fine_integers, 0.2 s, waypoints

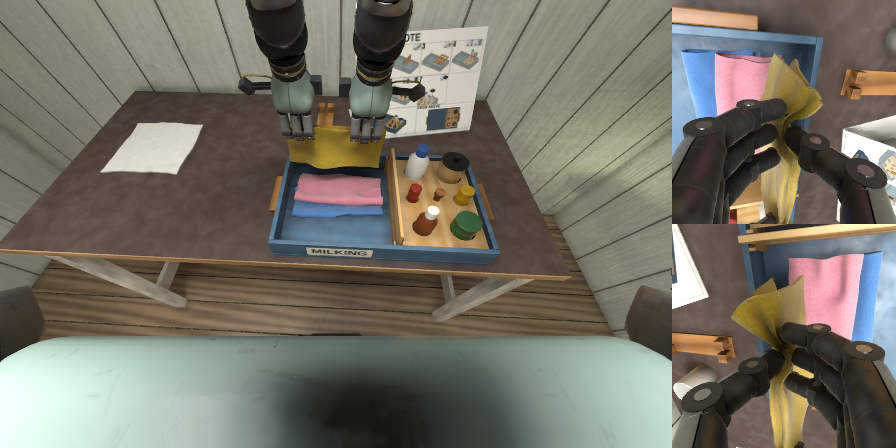R 589 -66 1020, 26 0 -97, -96 5 -26, 5, tips 0 -9 143, 23 7 145, 0 13 147, -23 6 145. L 595 75 1024, 26 -1 -97, 96 -5 26, 4, tips 0 9 143, 23 -7 145, 0 -13 147, -23 -9 145. Base. Head 0 58. Camera 124 -3 1368, 53 0 -85, 0 -100 0
58881,-6631,101964,-20319,21276,-2715,451,0,-917,14336,2303,655,14481,0,1304,14698,-2303,641,14481,59473,7492,102357,21309,20281,2725,430,0,944,14346,2303,-707,14516,0,-1256,14676,-2303,-859,14501,0,0,0,-10,10136

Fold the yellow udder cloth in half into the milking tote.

58869,-6452,101994,-20325,21278,-2745,0,0,-210,14021,2303,566,14458,0,621,14461,-2303,584,14463,59406,7678,102374,21290,20268,2700,0,0,213,14019,2303,-621,14403,0,-522,14399,-2303,-699,14424,-1,31,0,-8,10136
